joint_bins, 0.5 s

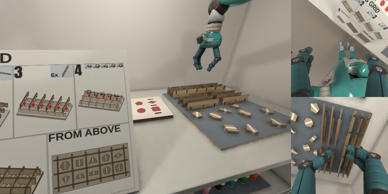R joints 84 115 -92 86 111 -74 2, 327 -641 186, 0 1 -100, 96 -28 0, 34, tips 0 -26 146, 12 25 147, -12 25 147. L joints 119 65 -52 107 -54 115 -8, 338 154 454, 0 0 -100, 0 -100 0, 126, tips 0 75 145, 12 -74 147, -12 -74 147. Torso joints 466. Base. Head -46 25. Camera 171 -66 267, 63 -65 -42, -72 -70 0

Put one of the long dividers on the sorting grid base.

99 92 109 55 163 153 119 34 128 132 128 128 123 128 128 123 128 128 128 128 128 128 128 128 255 128 128 128 128 128 128 128 128 128 128 128 128 128 128 128
